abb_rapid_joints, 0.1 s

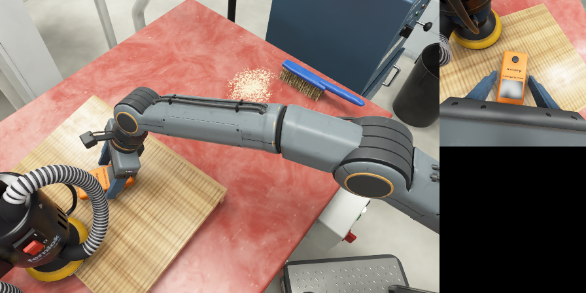R joints -66 60 46 17 52 -48, 361 848 961, -5 44 -90, 97 25 7, 85. Torso joints 627. Camera -42 619 1732, 53 -7 -85, -8 -100 3
MoveAbsJ [-65.7,59.7,46.3,16.6,52.1,-47.5], vmax, fine, tool0;
g_MoveTo 84.6;
Set_torso [626.8];

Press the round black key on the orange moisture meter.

MoveAbsJ [-65.5,58.7,47.5,17.9,51.2,-48.4], vmax, fine, tool0;
